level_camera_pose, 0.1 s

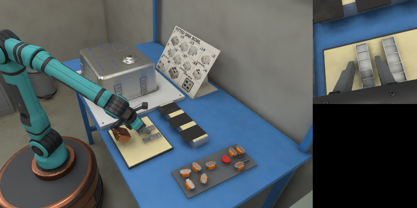R -52 783 790, 49 83 28, 49 0 -87, 41. Base. Camera 794, 0 63 78, 100 0 0
R487696447549583528549500413041 B500500500

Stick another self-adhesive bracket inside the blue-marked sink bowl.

R487696447549583528549500413001
